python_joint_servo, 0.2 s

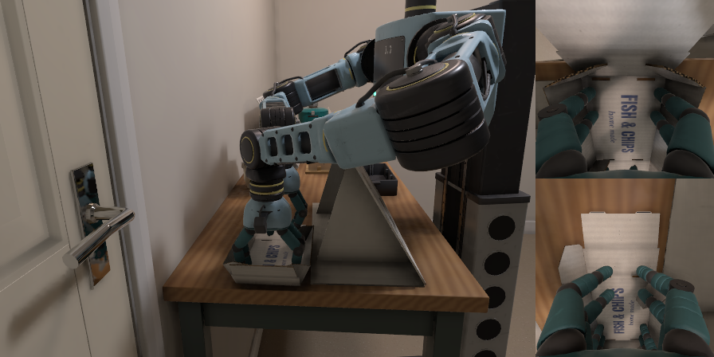R joints 70 3 -92 92 -110 88 99, 355 80 35, -1 -1 -100, -99 17 1, 30, tips 19 -23 131, 19 23 131, -19 27 132, -19 -23 131. L joints 66 61 -89 119 -111 78 50, 386 218 15, 0 0 -100, 99 -17 0, 75, tips 19 46 131, 19 -46 131, -19 -46 131, -19 46 131. Torso joints 705. Base. Camera 390 858 359, -1 -96 -27, -100 2 -4
right.servo_j([1.220, 0.050, -1.604, 1.598, -1.914, 1.537, 1.727])
right.gripper.move(0.030)
right.move_thumb(0.019, -0.023, 0.131)
right.move_index(0.019, 0.023, 0.131)
right.move_middle(-0.019, 0.027, 0.132)
right.move_ring(-0.019, -0.023, 0.131)
left.servo_j([1.144, 1.059, -1.552, 2.071, -1.930, 1.365, 0.876])
left.gripper.move(0.075)
left.move_thumb(0.019, 0.046, 0.131)
left.move_index(0.019, -0.046, 0.131)
left.move_middle(-0.019, -0.046, 0.131)
left.move_ring(-0.019, 0.046, 0.131)
torso.move(0.705)
base.move(0.000, 0.000, 0.000)

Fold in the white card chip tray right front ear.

right.servo_j([1.237, 0.195, -1.601, 1.764, -1.917, 1.543, 1.729])
right.gripper.move(0.031)
right.move_thumb(0.019, -0.024, 0.131)
right.move_middle(-0.019, 0.024, 0.132)
left.servo_j([1.134, 1.046, -1.562, 2.053, -1.945, 1.355, 0.877])
left.gripper.move(0.074)
left.move_index(0.019, -0.044, 0.132)
left.move_middle(-0.019, -0.043, 0.131)
left.move_ring(-0.019, 0.049, 0.132)
